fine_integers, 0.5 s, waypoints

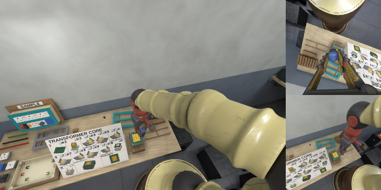R 338 113 1048, -1 -1 -100, -41 91 0, 31. Base. Camera 50 175 1687, 64 -15 -75, -22 -97 0
33813,11302,104847,6600,-30648,89,3082,0,0,0

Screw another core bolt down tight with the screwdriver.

33861,11220,104901,21224,-23102,21,2547,11,-15,-1
